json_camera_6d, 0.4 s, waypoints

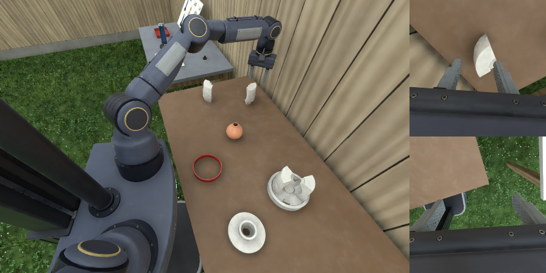R 135 422 207, 2 62 79, 8 78 -61, 110. L 253 -280 880, 1 62 79, -92 -31 26, 52. Base. Camera 681, -2 -62 -79
{"right": {"position": [0.135, 0.422, 0.207], "rotation": [0.996, -0.075, 0.040, 0.084, 0.784, -0.615], "gripper": 0.110}, "left": {"position": [0.253, -0.280, 0.880], "rotation": [-0.402, 0.725, -0.559, -0.915, -0.309, 0.258], "gripper": 0.052}, "base": [0.000, 0.000, 0.000]}

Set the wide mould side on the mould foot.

{"right": {"position": [0.135, 0.422, 0.207], "rotation": [0.996, -0.076, 0.039, 0.084, 0.785, -0.614], "gripper": 0.110}, "left": {"position": [0.251, -0.286, 0.916], "rotation": [-0.542, 0.668, -0.511, -0.840, -0.415, 0.348], "gripper": 0.052}, "base": [0.000, 0.000, 0.000]}
